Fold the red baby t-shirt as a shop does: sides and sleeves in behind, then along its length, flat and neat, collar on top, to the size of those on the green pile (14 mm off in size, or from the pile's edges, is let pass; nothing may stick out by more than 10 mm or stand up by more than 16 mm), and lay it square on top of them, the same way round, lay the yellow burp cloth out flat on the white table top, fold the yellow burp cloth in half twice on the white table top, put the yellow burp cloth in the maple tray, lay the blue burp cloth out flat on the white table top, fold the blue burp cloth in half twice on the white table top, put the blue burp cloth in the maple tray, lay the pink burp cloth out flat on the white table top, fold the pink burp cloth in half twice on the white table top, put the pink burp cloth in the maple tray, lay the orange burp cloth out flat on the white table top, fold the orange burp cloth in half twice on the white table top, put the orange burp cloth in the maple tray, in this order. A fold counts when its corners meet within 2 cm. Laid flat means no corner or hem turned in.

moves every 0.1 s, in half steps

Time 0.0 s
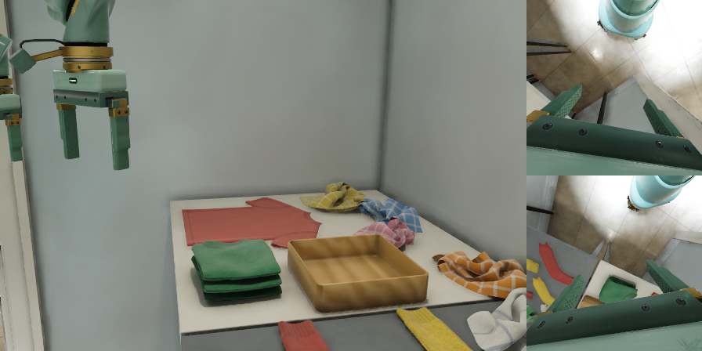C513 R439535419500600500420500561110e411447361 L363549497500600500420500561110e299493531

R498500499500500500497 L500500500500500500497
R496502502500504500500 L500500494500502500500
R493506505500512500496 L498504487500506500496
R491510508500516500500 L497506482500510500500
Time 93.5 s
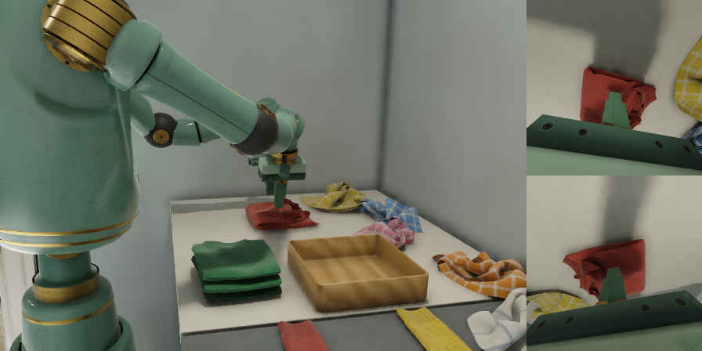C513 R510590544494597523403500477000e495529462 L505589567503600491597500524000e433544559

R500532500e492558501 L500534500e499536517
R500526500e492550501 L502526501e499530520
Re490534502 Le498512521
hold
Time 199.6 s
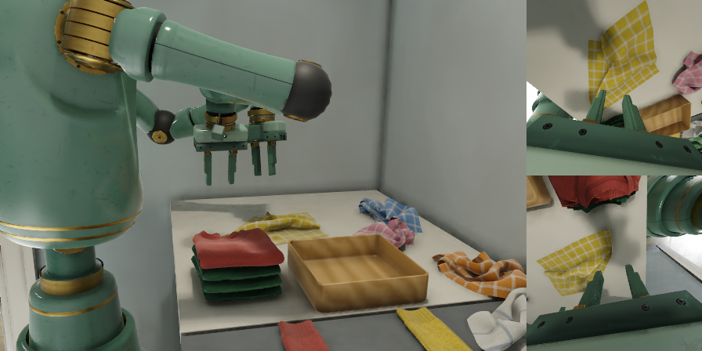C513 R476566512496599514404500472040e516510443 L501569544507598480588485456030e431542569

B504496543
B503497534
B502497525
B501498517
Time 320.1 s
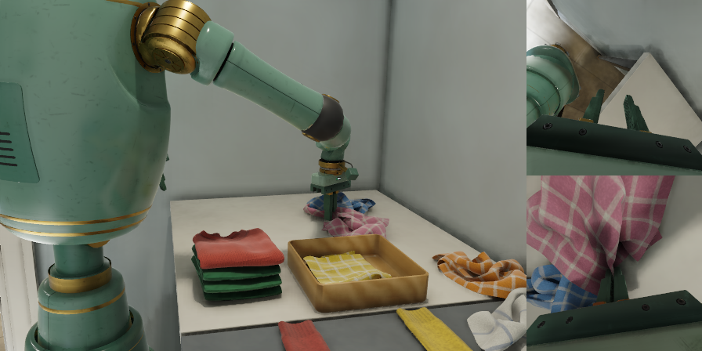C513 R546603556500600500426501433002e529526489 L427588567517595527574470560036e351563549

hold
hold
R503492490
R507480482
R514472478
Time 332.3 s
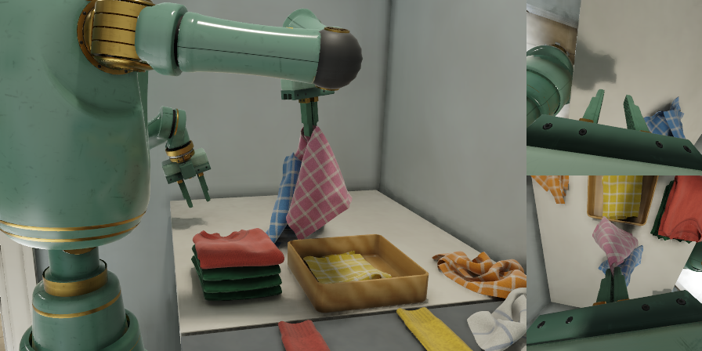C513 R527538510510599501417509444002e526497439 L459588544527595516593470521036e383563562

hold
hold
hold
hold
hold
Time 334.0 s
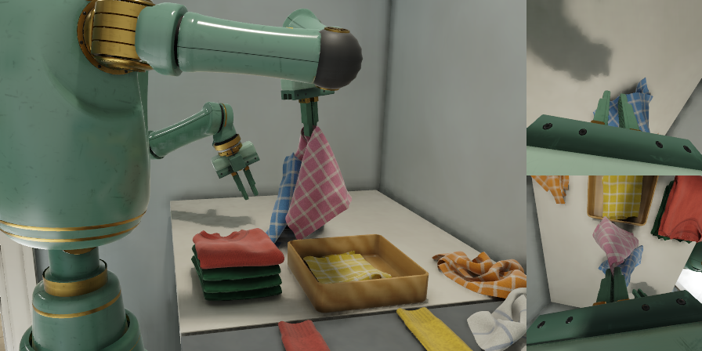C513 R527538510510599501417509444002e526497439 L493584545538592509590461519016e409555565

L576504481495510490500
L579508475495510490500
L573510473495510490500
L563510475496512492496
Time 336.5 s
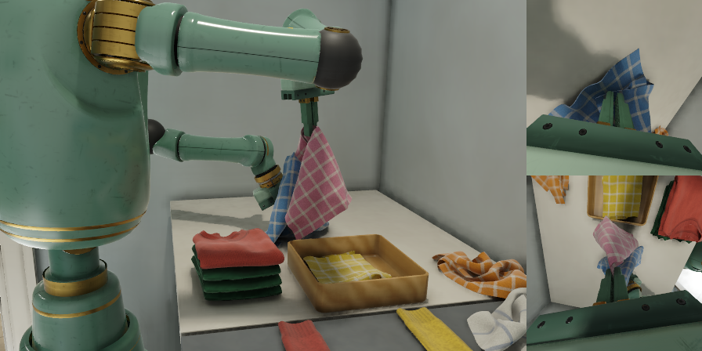C513 R527538510510599501417509444002e526497439 L522601536548588497587452510005e426547557

L508512488
L505512491
hold
L498510496
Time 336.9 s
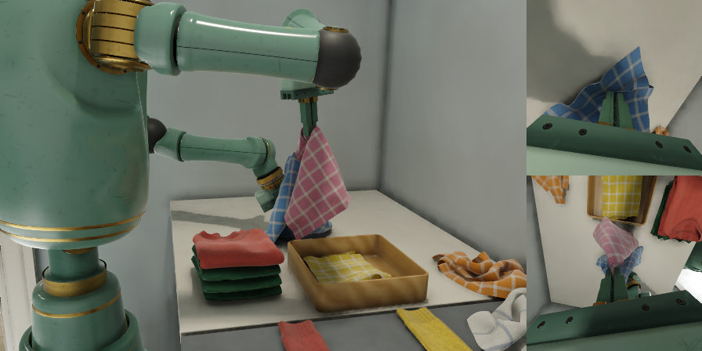C513 R526538510510599501417509444002e526497439 L523601534549587497587452510005e427546555

hold
hold
hold
hold
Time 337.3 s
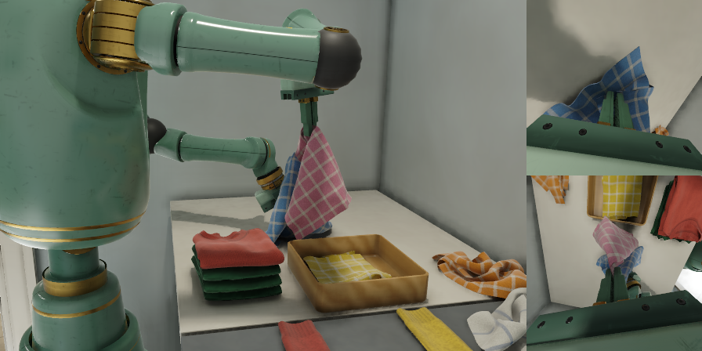C513 R526538510510599501417509444002e526497439 L523601534549587497587452509005e427546555

hold
hold
L498508499
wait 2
R510496498
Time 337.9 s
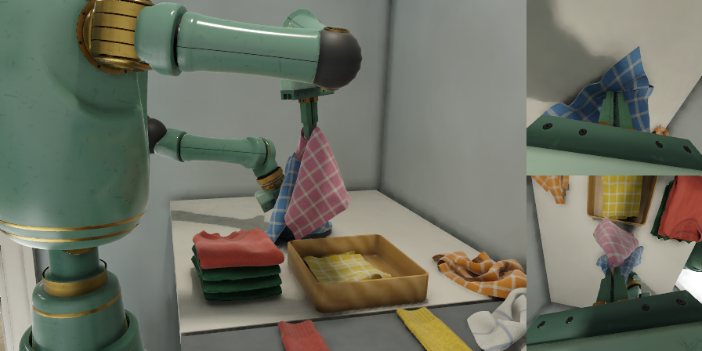C513 R527538510510599501417509444002e526497439 L523601534549587497587452509005e427546555

R522492495501500498500
R529490493503500497500
R532488493504500498500
R538488493504502498500
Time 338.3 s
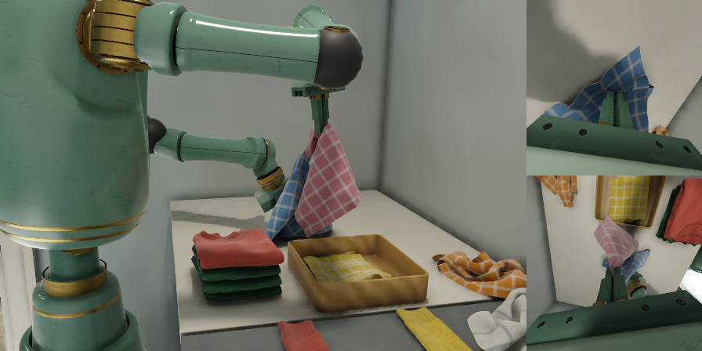C513 R533536509511599503418511444002e526497437 L523601534549587497587452509005e427546555

R542486491503502497500
R543486489504500495500
R545486491504500495500
R545484491504500495500
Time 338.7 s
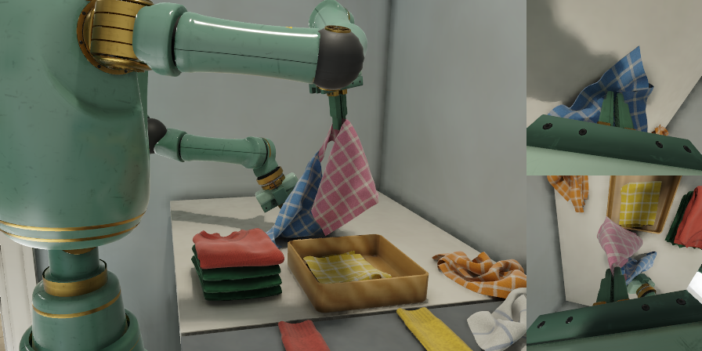C513 R543534507514599505418514445002e526497435 L523601534549587497587452510005e427546555

R543480489504500495500 L497510500
R542480491505502497500
R540478490505502497500
R539478491504500495500
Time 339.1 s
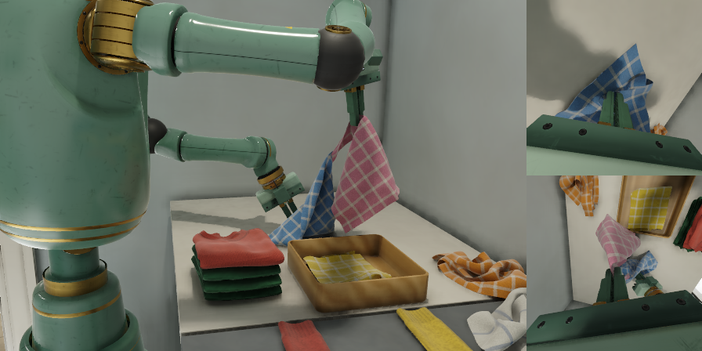C513 R552531505516598508418518446002e526497434 L524601534549587497587451510005e427546555

R539476491504500495500
R529488493503500497500
R524494497
R513498498
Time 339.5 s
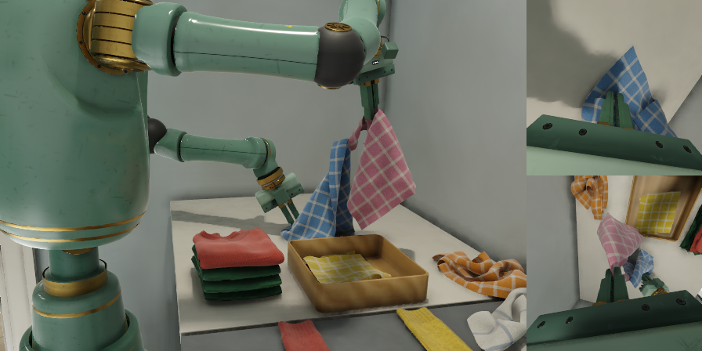C513 R558528503517598510418520446002e526496433 L524601534549587497587451510005e427546555

hold
R500500500
hold
L497512503
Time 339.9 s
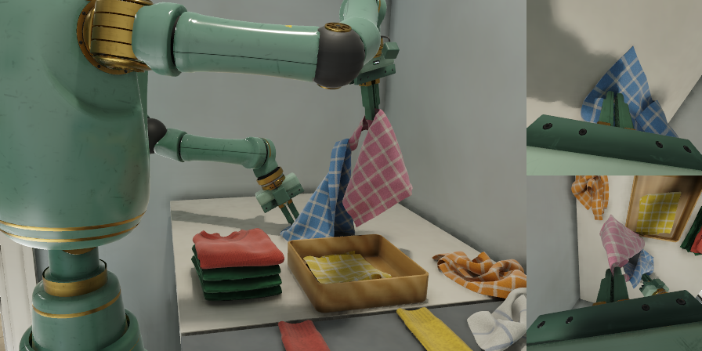C513 R558528503517598510418520446002e526497433 L524601534549587497587451509005e427546555

hold
L496510502
hold
hold
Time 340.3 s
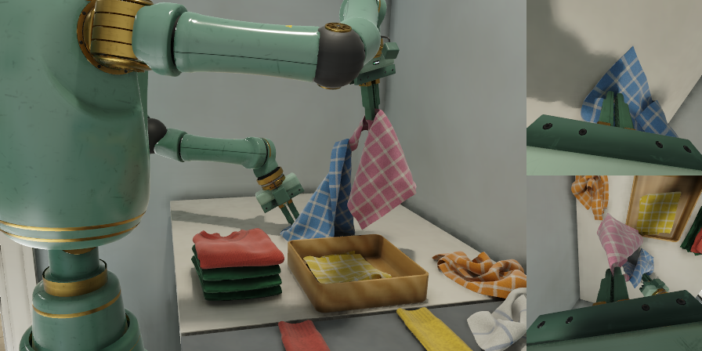C513 R558528503517598510418520446002e526497433 L524601534549587497587451509005e427546555

R500498500
L497512503
hold
L496510502
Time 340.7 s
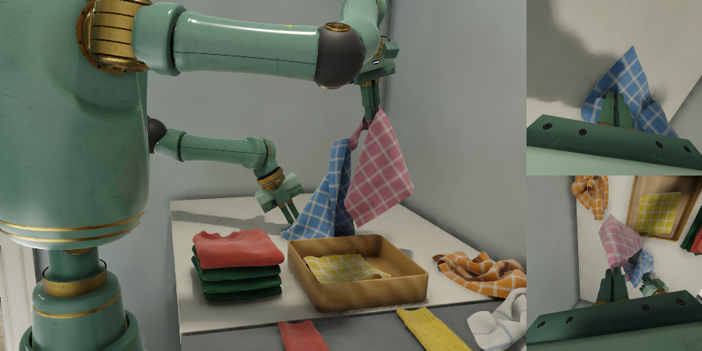C513 R558528503517598510418520446002e526496433 L524601534549587497587451509005e427546555

hold
hold
hold
L497512503
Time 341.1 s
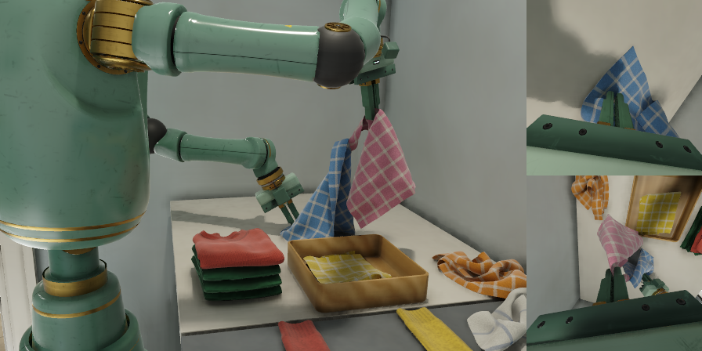C513 R558528503517598510418520446002e526496433 L524601534549587497587451509004e427546555

hold
L496510502
hold
hold
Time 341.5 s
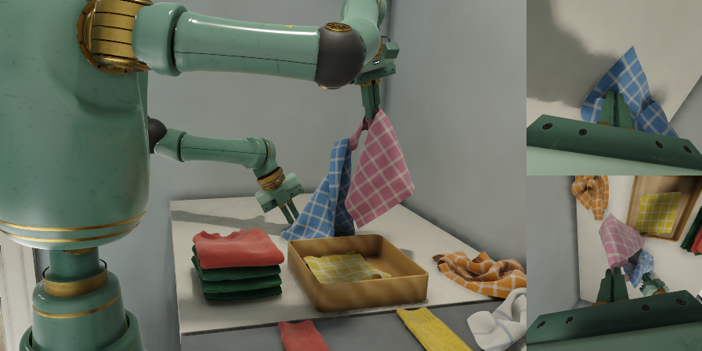C513 R558528503517598510418520446002e526497433 L524601534549587497587451509005e427546555

R510492501501500498500
R520484501503500497500 L497512503
R526480504504500495500
R530478505502502494500 L496510502
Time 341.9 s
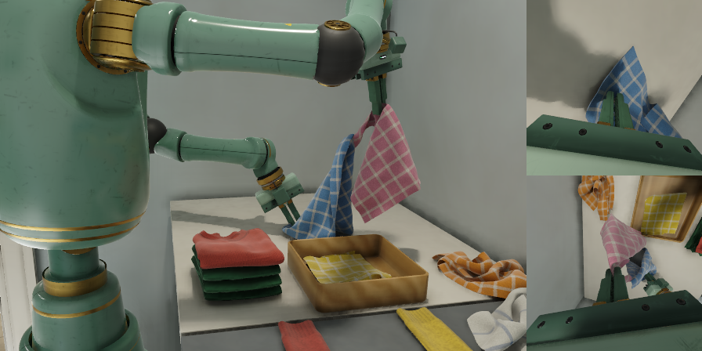C513 R563525504520597511419523446002e526496434 L524601534549587497587451509005e427546555

R535476506502500494500
R537472505504500493500
R537470505506500492500
R537470505506500492500 L497512503
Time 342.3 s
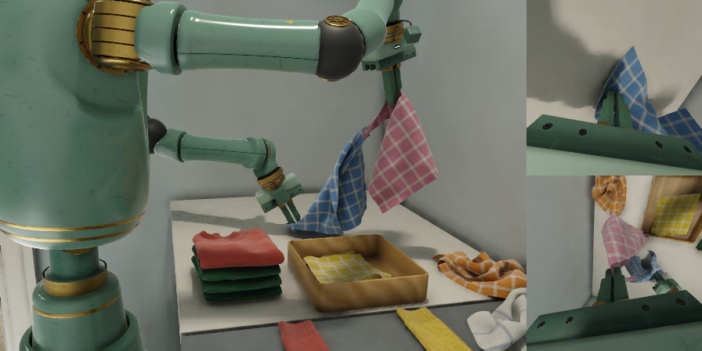C513 R571519505523596514420527447003e526494438 L524601534549587497587451510004e427546555

R539468504504502493500
R539466504504502493500
R536468504504502493500 L492512504
R533470502504502493500
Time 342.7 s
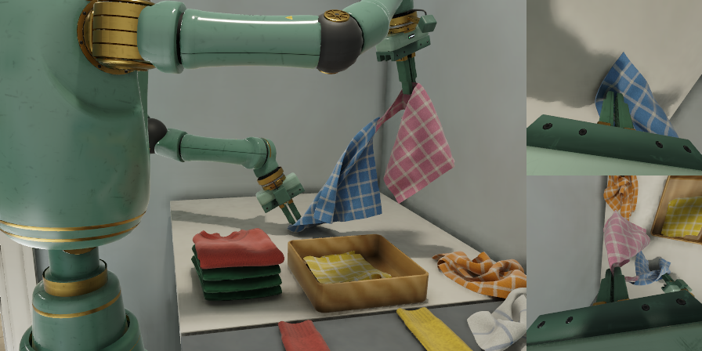C513 R579514506527595515421531447003e527491442 L524601534550587496587451510004e427546555

R527472502504500493500
R521476502505500494500 L495514503
R513482500504502495500
R506492500
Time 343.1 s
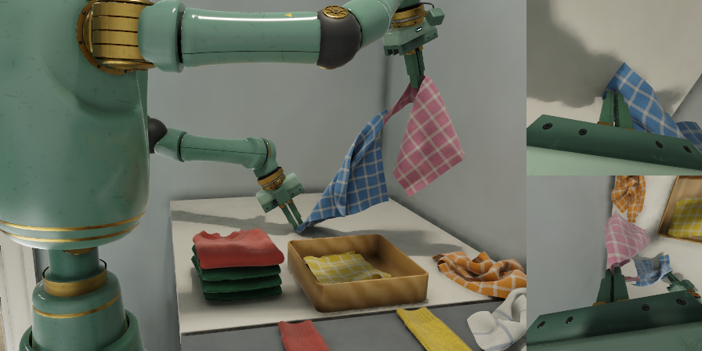C513 R582511506530594517422534448003e527490445 L524601534550587496587451510004e427546555

L492512504
hold
L495514503
hold
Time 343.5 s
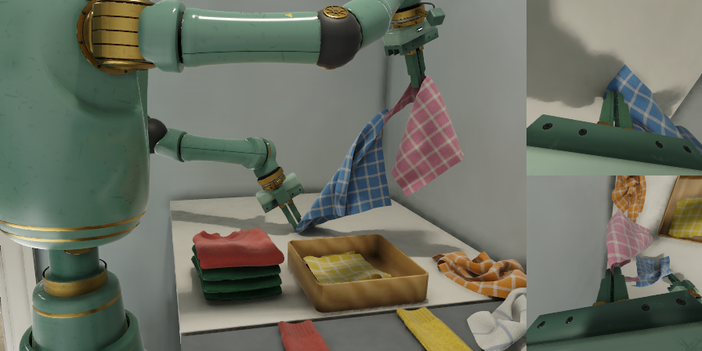C513 R583511506530594517422534448003e527490445 L524601534550587497587451510004e427546555

L493512502
hold
hold
L495514503
